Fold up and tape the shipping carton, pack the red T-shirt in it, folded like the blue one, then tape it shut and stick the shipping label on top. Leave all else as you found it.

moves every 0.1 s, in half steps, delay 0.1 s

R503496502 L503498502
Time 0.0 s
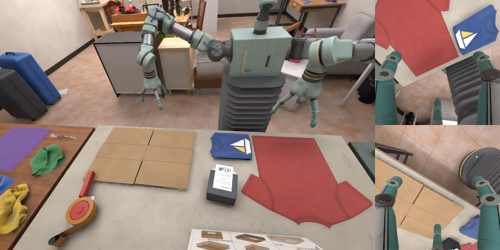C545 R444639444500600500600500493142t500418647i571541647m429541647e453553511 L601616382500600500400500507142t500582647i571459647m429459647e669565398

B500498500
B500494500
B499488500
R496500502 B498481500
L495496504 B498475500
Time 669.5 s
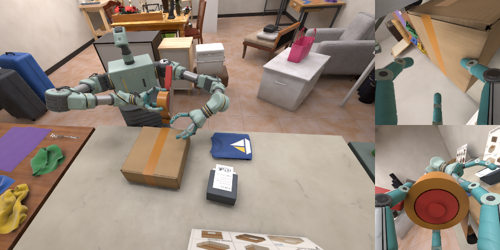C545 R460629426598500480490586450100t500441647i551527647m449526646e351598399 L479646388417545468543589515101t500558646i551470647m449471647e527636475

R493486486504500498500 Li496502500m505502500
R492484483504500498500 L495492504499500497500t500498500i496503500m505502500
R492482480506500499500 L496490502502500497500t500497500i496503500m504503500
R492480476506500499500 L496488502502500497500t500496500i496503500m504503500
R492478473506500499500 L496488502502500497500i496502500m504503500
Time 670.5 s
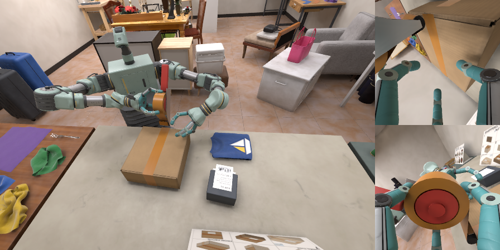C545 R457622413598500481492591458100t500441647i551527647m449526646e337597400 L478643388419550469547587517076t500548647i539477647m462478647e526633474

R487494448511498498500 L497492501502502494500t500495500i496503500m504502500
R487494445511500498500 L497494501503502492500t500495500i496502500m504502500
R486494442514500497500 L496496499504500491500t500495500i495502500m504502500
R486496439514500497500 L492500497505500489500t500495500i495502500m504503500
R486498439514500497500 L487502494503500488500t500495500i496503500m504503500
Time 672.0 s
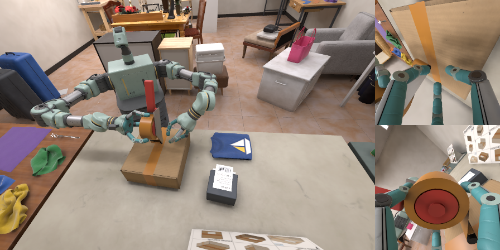C545 R450622374599501483497599485100t500441647i551527647m449526646e323617398 L471649381433571477567571523034t500526647i521488647m478487647e518624463

R487500438514502497500 L484514492505500486500t500495500i495503500m504503500
R486500439514500497500 L489512495503500488500t500495500i495503500m504503500
R487498441515500496500 L491512499503500492500t500495500i495503500m504503500
R488498439514500497500 L494510501t500495500i495503500m505502500
R488498439512500496500 L498512503501500498500t500495500i495503500m505502500
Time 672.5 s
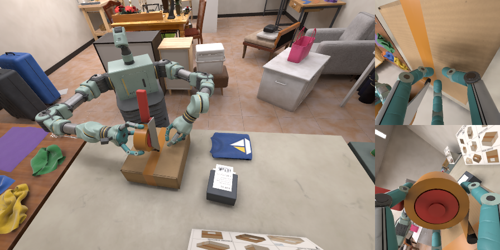C545 R447623359598501483499600496100t500441647i551527647m449526646e324626397 L468653378439577480572564525018t500517647i513492647m484491647e514622459

R488498439512500496500 L501512503t500495500i495503500m505502500
R487500441512502496500 L501512503t500495500i495503500m505503500
R487500441514502497500 L501512503t500495500i495503500m505503500
R487500441514502497500 L499512504t500495500i495503500m505503500
R487500441514500497500 L499512504t500495500i496502500m505503500
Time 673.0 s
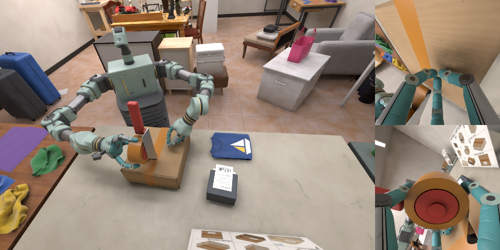C545 R445624347598501482500600505100t500441647i551527647m449526646e328630396 L468655378439577480573564525004t500510647i507496647m491494647e514623459

R488500439512500496500 L499510504t500495500i497502499m505503500
R488504436514500497500 L501510503t500496498i493504496m505503497
R486508435514500497500 L499508504t500488493i483510488m516510489
R486510435514502497500 L498508503t500479486i472517477m527516478
R489514442512502496500 Lt500474482i466520468m533520469
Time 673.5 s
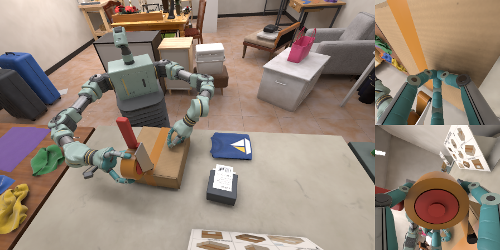C545 R443626332599501483502599515100t500441647i552527647m449526646e336632394 L468658379439577480573564525000t500506646i505496647m494496647e514625459

R490516450511502498500
R491524463508500498500 Lm532519470
R492532473506500499500
R494542484504500498500
R497546491
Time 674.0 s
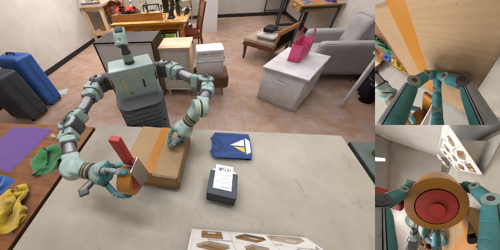C545 R441633322599501483503597522100t500441647i552527647m449526646e349635394 L468658379439577480573564525000t500504645i505496647m494496647e514625459

R497546498
R499542502
R497536505
R498532506
R498528506
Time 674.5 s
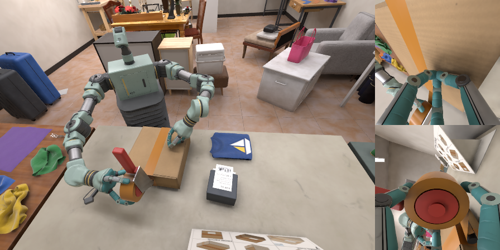C545 R441643321598500483504597523100t500441647i552527647m449526646e352640394 L468658379439577480573564525000t500504645i505496647m494496647e514625459

R498524506i473478495m532473492
R500520507502500501500
R500518507
R499512509
R499510509
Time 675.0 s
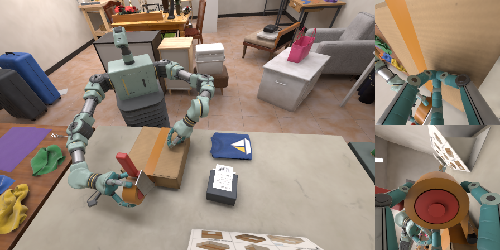C545 R441648321598501483503597523100t500441647i552527647m449526646e353643394 L468658379439577480573564525000t500504645i505496647m494496647e514625459

R497504508
R498502506
hold
hold
hold
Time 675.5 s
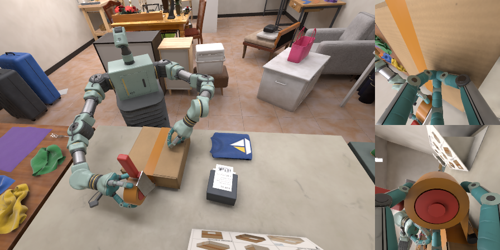C545 R441650321598501483503597523100t500441647i552527647m449526646e353644395 L468658379439577480573564525000t500504645i505496647m494496647e514625459

hold
hold
R499494509
R498492511
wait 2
R499494509
hold
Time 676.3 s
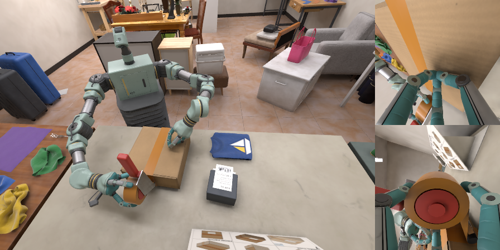C545 R441649321598501483503597523100t500441647i552527647m449526646e351644395 L468658379439577480573564525000t500504645i505496647m494496647e514625459

hold
hold
L498504503
L498510503
L498514503
L496518502
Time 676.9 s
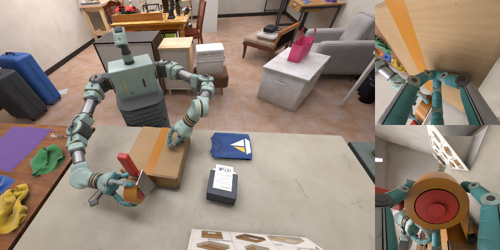C545 R441649322598501483503597523100t500441647i552527647m449526646e351644395 L469658379439577480573564525000t500503645i504495647m494495647e514625459

R499496504 L496518502
L496520502
Li467522468
L494520501
L494522501
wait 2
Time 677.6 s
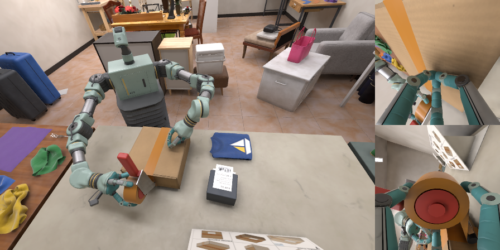C545 R441649322598501483503597523100t500441647i552527647m449526646e352644395 L469659379439576479572565524000t500502644i504494647m494494647e515626459

L494522501
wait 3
R499496504
R498496506
R498496506
R498496506
R500496507
R500496507
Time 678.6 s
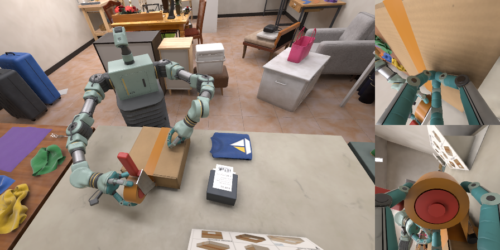C545 R441649322598501483503597523100t500441647i552527647m449526646e351644395 L469659379439576479572565524000t500502644i504494647m494494647e514626459

R498496506
R498496506
R500496507
R500496507
R500496507
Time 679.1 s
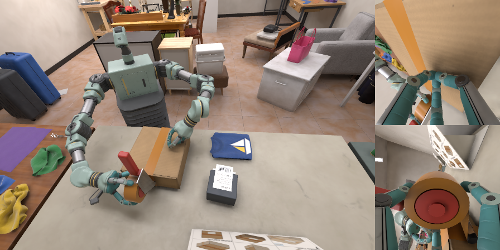C545 R441649323598501482503597523100t500441647i552526647m450526646e349645395 L469659379439576479572565524000t500502644i504494647m495494647e514626459

R500496507
R500496507
R500496507
R500496507501500498500
R500498507i470480495
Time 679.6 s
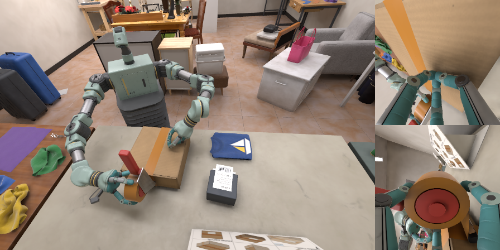C545 R441649324598501482503597523100t500441647i553526647m451527647e348645395 L469659379439576479572565524000t500502644i504494647m495494647e515626459

R502498508
Rm529471491
R500496507
R500496507
Ri468482495m528470491
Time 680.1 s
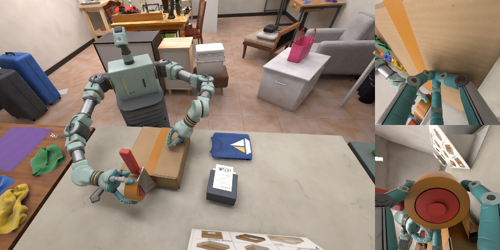C545 R441649324598500482503597522100t500441647i554525647m452527647e347646395 L469659379439576479572565524000t500502644i504494647m495494647e515626459

R502498508
R500498510
R502498511
R502496511i467483495m527469491
hold
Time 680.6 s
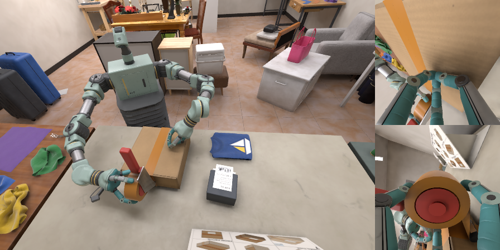C545 R441649325598500482504598521100t500441647i554525647m452527647e346646395 L469659379439576479572565524000t500502644i504494647m495494647e515626460

R503496509
R502496511i466485495m526467491
hold
R504498512
R501496503503500499500
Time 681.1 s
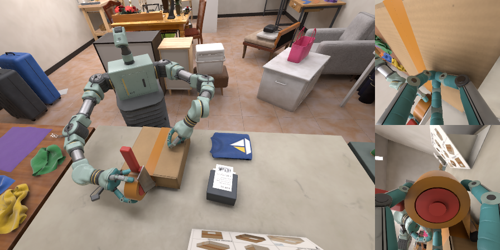C545 R441649325598500482503598521100t500441647i555525647m452527647e345646395 L469659379439576479572565524000t500502644i504494647m495494647e515626460

hold
Ri465486495
R502496504
hold
hold
R504496508508498498500
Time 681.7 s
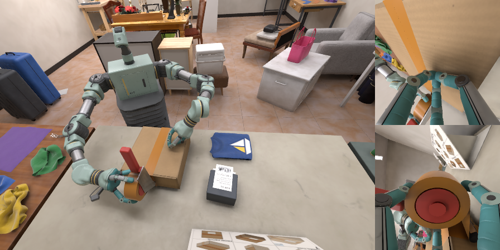C545 R441649325598501482503598520100t500441647i554526647m452527647e345646395 L469659379439576479572565524000t500502644i504494647m495494647e515626460

R505494511t500533495i465485494m526467490
R505492511
R504488512
R505486511i463486494m526466490
R503486509
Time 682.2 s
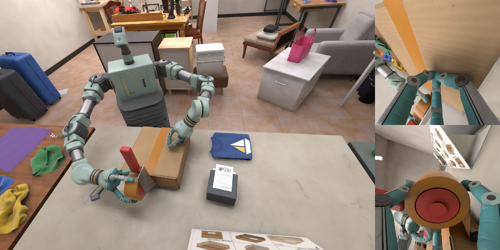C545 R441648325598501482503598520100t500441647i554525647m452527647e345646395 L469659379439576479572565524000t500502644i504494647m495494647e515626460

R503486509
R503484509
R503484509
R504484508t500532496i462487494m525466490
R504486508
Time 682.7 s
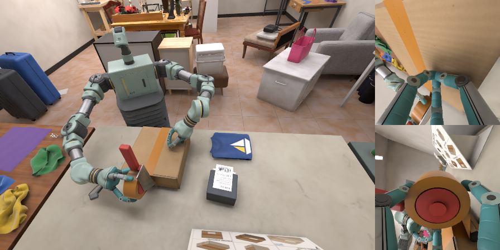C545 R441646325598501482503598520100t500441647i554526647m452527647e344644395 L469659379439576479572565524000t500502644i504494647m495494647e515626460

R504486508
R503486509
R503484509i461488494m525465490
R503484509
R504486508
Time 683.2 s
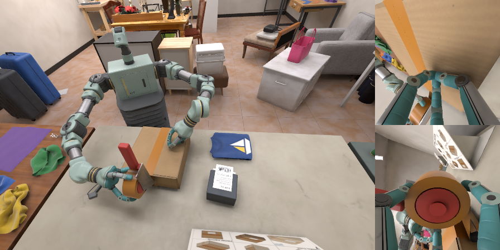C545 R441644325598501482503598520100t500441647i554526647m452527647e344643395 L469659379439576479572565524000t500502644i504494647m495494647e515626460

R504486508
R504486508
R503486509i460488493
R503486509
R503486509
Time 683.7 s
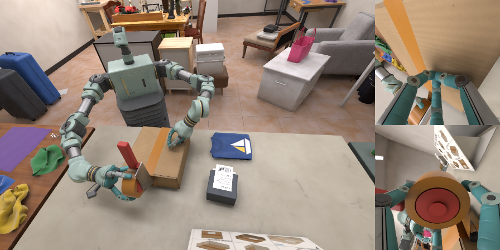C545 R441642325598501482503598520100t500441647i554526647m452527647e344642394 L469659379439576479572565524000t500502644i504494647m495494647e515626460

R504484508
R506484509
R506484509t501533495i459488493
R505486511
R505486511
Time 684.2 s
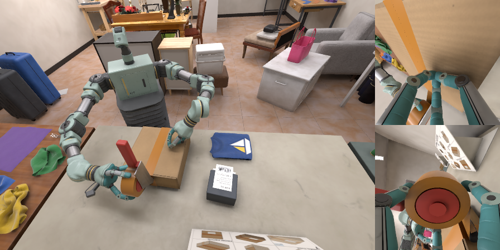C545 R441640325598501482503598520100t500441647i554526647m452527647e344641394 L469659379439576479572565524000t500502644i504494647m495494647e515626460

R503486509
R505486511t501532496m524464490
R505486511
R505486511
R505484511t501532496i458488493
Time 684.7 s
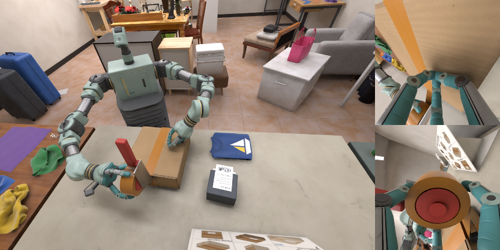C545 R441638325598501482503598520100t500441647i554526647m452527647e343640394 L469659379439576479572565524000t500502644i504494647m495494647e515626460

R505484511
R505484511507498497500
R505486511
R507486512
R507484512506498499500
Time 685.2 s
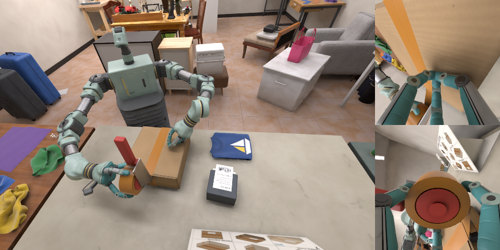C545 R441636325598501482503598519100t500442647i553527647m451527647e343639394 L469659379439576480572565524000t500502644i504494647m495494647e515626460

R507484514
R507486514506498499500
R506492516506498499500
R506500516503500499500
R504498512t501534495i469482493m535472491
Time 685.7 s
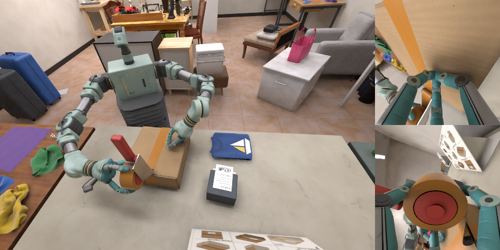C545 R442634328599501483503598519100t500442647i540534647m440519645e342638394 L469659379439576479572565524000t500502644i504494647m494494647e515626459

R500490510i475477494m541477492
R500492510500500500500t501532496i477475494m543479493
R500494510497500501500i477474494m542479492
R500494510t500533495i476473493m541478492
R501496513497500501500
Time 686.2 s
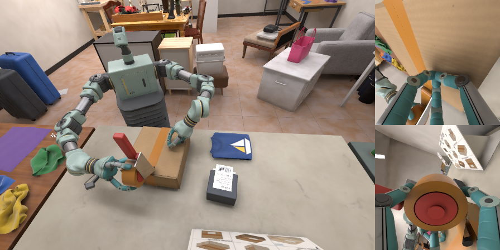C545 R442633329598500483503598518100t500442647i544533647m443523646e340638394 L469659379439576479572565524000t500502644i504494647m495494647e514626459

R501496513497500501500t500532496i474473493m539477492
R501496513497500501500 L494522501
R500496510496500499500t500531496i473473493m539478492
R502496511
R502498511494500501500i473472493m538479492
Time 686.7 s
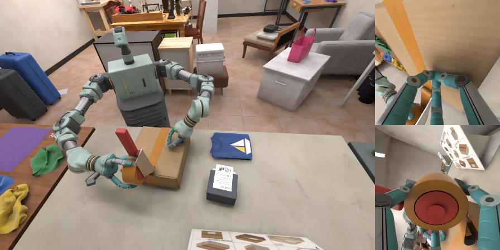C545 R442633332598500483503599516100t500442647i547531647m445524646e338638394 L469659379439576479572565524000t500502644i504494647m494494647e514626459

R502498511
R502498511
R502498511496500502500
R502500511494500501500i472472492m537479492
R502498511
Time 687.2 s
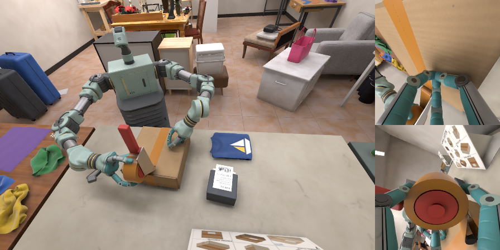C545 R443632334598501482502599514100t500441647i548529647m447525646e337638395 L469659379439576479572565524000t500502644i504494647m494494647e514626459

R500500510496500499500
R500500510m537480492
R500500510494500501500
R502500511
R501500513494500501500
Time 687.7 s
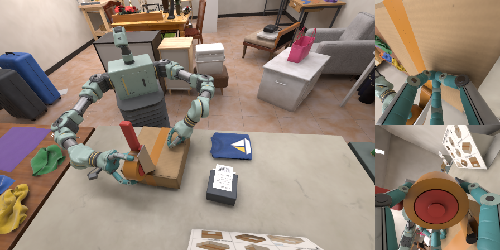C545 R443632336598500482502599512100t500440647i550527647m449525647e335638395 L469659379439576479572565524000t500502644i504494647m494494647e514626459

R502500511i471473493m535480493
R500500510494500501500
R502500511
R502500511494500501500
R502502511494500501500
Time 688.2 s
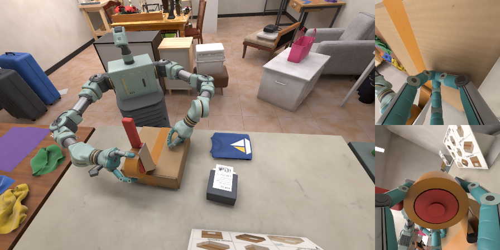C545 R444631338598500482501600510100t500440647i551526647m450525647e334638395 L469659379439576479572565524000t500502644i504494647m494494647e514626459

R502502511
R502502511494500501500
R502502511
R502500511494500501500
R500500510
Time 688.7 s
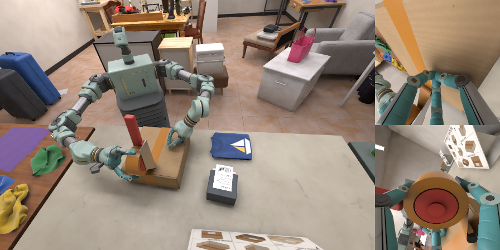C545 R444631340598501482501600507100t500440647i551526647m450525647e332638395 L469659379439576479572565524000t500502644i504494647m494494647e514626459

R500500510494498501500
R502502508
R501502506
hold
hold
hold
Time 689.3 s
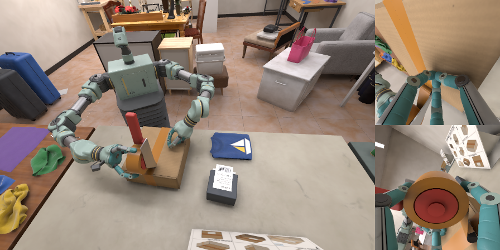C545 R444631342599501483500600505100t500440647i552526647m450525647e332638395 L469659379439576479572565524000t500502644i504494647m494494647e514626459

hold
R501502503
R501502506
R502502508497500501500
R502502508
R502502508496500499500
R502502511494500501500
R501502513
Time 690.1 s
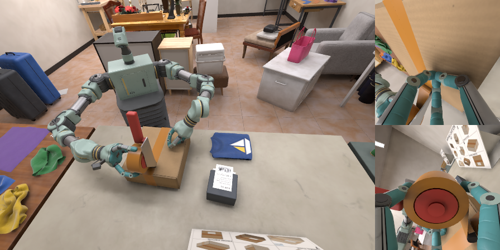C545 R444631343599500483500600504100t500440647i552526647m450525647e331638395 L469659379439576479572565524000t500502644i504494647m494494647e514626459

R503502514494500501500t500534496m532479493
R503502514494500501500
R503502517494500501500
R502502518493500500500
R503500521492500502500
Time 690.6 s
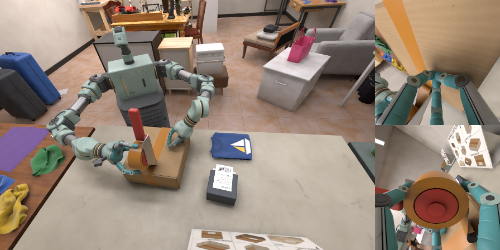C545 R445630346598500483500600501100t500440647i552526647m450525647e330637396 L469659379439576479572565524000t500502644i504494647m494494647e514626459

R504500522492500502500
R506500523492500502500
R506500523492500502500
R505500525492500502500
R504500527492500502500
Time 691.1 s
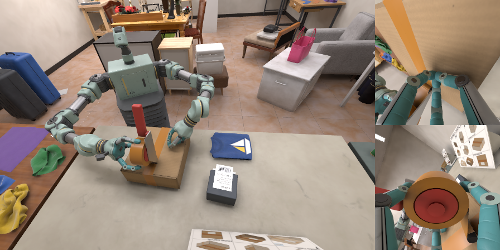C545 R446630350598500482499600496100t500440647i552526647m450525647e328637396 L469659379439576479572565524000t500502644i504494647m494494647e514626459

R504500529492500502500
R506500531489500502500
R506500533489500502500
R507500532489500502500
R506502531490500500500m531478493
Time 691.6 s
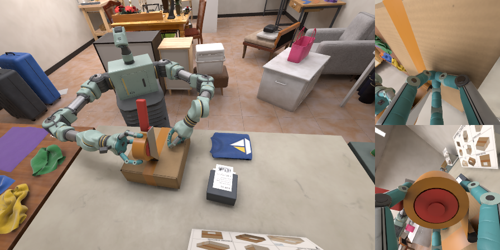C545 R447630357598500482497599488100t500440647i552525647m451525647e325634397 L469659379439576479572565524000t500502644i504494647m494494647e514626459

R506502531492498502500
R505502532492498502500
R506502533492500502500
R506502533489500502500
R506502533491500503500i468477493m530477493
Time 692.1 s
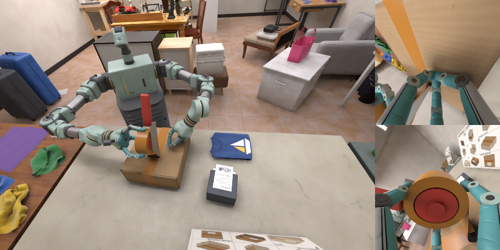C545 R448629363598500482496598481100t500439647i553525647m451525647e324631397 L469659379439576479572565524000t500502644i504494647m494494647e514626459

R507502532492500502500
R506502533492500502500
R506502533492500502500
R506502533492498502500i467478493m529477492
R506502533492498502500
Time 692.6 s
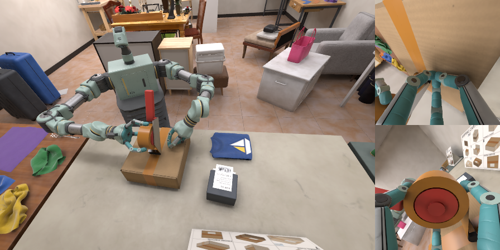C545 R449629370598500482495596474100t500439647i553524647m451525647e323626397 L469659379439576479572565524000t500502644i504494647m494494647e514626459

R506502533492500502500
R507502532492500502500
R506502533492500502500m528476492
R506502533492500502500
R506502533492500502500
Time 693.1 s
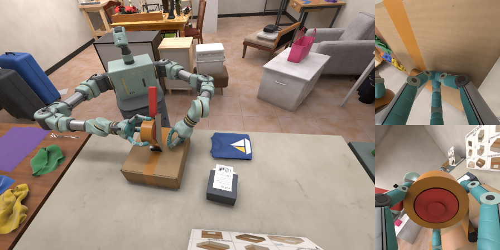C545 R450629376598500482494594467100t500439647i553525647m451525647e323622397 L469659379439576479572565524000t500502644i504494647m494494647e514626459

R506502533492500502500
R506502533492498502500
R506502533493498503500
R506502533493500503500
R507502532492500502500i467479493m528475492
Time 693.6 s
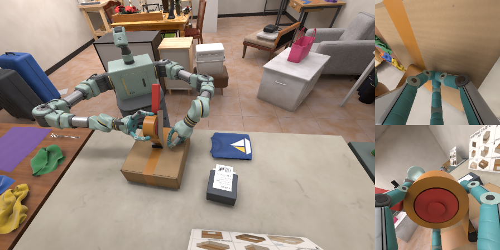C545 R451630382598500482493591460100t500440647i553525647m451525647e324618398 L469659379439576479572565524000t500502644i504494647m494494647e514626459

R505502532492500502500
R506504531493500500500
R505504532494500501500
R506504533494500501500
R506504533493500503500i466480493m527474492
